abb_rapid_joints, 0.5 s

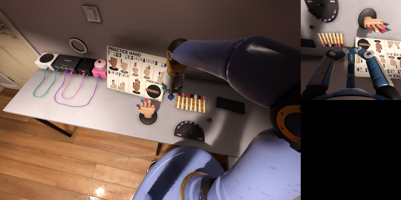R joints -27 13 24 111 -11 51 -25, 354 307 303, 12 4 -99, 13 99 6, 0, tips 0 -6 146, 5 3 146, -8 5 146. Torso joints 596. Base. Head 33 59. Camera -3 188 825, 43 28 -86, 55 -84 0
MoveAbsJ [-27.4,12.9,23.6,111.0,-11.2,51.3,-25.3], vmax, fine, tool0;
g_MoveTo 0.0;
Set_thumb [0.0,-5.5,146.3];
Set_index [4.9,3.1,146.1];
Set_middle [-8.0,5.3,146.1];
Set_torso [596.4];
Set_base [0.0,0.0,0.0];
Set_head [33.0,59.1];

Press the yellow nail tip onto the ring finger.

MoveAbsJ [-38.9,17.5,26.2,108.4,-16.9,50.4,-9.3], vmax, fine, tool0;
g_MoveTo 3.3;
Set_thumb [0.0,6.9,138.8];
Set_index [-10.3,-5.5,135.7];
Set_middle [8.1,-5.6,135.2];
Set_base [0.0,-0.1,0.0];
